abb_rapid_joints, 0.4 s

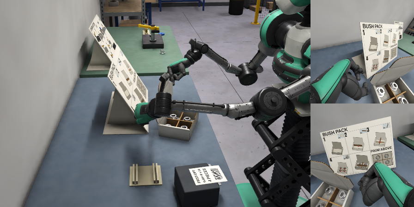R joints 17 22 -4 119 33 -75 59, 532 -160 135, 21 68 -70, 91 -39 -10, 0, tips 21 44 80, 18 45 124, 6 44 74, -10 40 66, -22 39 60. L joints 70 21 -38 40 90 -74 -5, 651 124 134, -35 -62 -70, -91 39 10, 22, tips 18 -28 117, 18 -77 129, 5 -54 108, -10 -40 66, -22 -39 60. Torso joints 287. Base. Camera 712 1135 717, -6 -88 -47, -100 8 -1
T_ROB_R: MoveAbsJ [16.8,22.0,-3.9,118.6,33.1,-75.3,59.2], vmax, fine, tool0;
T_ROB_R: g_MoveTo 0.0;
T_ROB_R: Set_thumb [21.0,43.8,80.3];
T_ROB_R: Set_index [17.7,45.2,123.6];
T_ROB_R: Set_middle [6.3,43.9,74.4];
T_ROB_R: Set_ring [-10.2,39.8,66.1];
T_ROB_R: Set_little [-22.1,38.5,59.9];
T_ROB_L: MoveAbsJ [69.7,20.6,-37.6,39.6,89.7,-73.8,-4.8], vmax, fine, tool0;
T_ROB_L: g_MoveTo 22.1;
T_ROB_L: Set_thumb [17.8,-28.4,117.0];
T_ROB_L: Set_index [18.1,-77.0,129.3];
T_ROB_L: Set_middle [5.0,-54.1,107.8];
T_ROB_L: Set_ring [-9.7,-40.5,65.9];
T_ROB_L: Set_little [-22.3,-39.2,59.9];
Set_torso [287.1];
Set_base [0.0,0.0,0.0];

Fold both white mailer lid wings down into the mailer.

T_ROB_R: Set_thumb [21.5,43.5,80.3];
T_ROB_R: Set_index [17.4,47.2,124.0];
T_ROB_R: Set_middle [6.5,43.8,75.2];
T_ROB_R: Set_ring [-10.3,40.0,66.8];
T_ROB_R: Set_little [-22.2,38.3,60.5];
T_ROB_L: g_MoveTo 96.0;
T_ROB_L: Set_thumb [15.1,12.1,123.4];
T_ROB_L: Set_index [24.2,-105.5,124.0];
T_ROB_L: Set_middle [6.8,-106.9,125.2];
T_ROB_L: Set_ring [-9.9,-40.7,66.2];
T_ROB_L: Set_little [-21.5,-39.2,59.9];
Set_base [-0.1,-0.1,0.0];
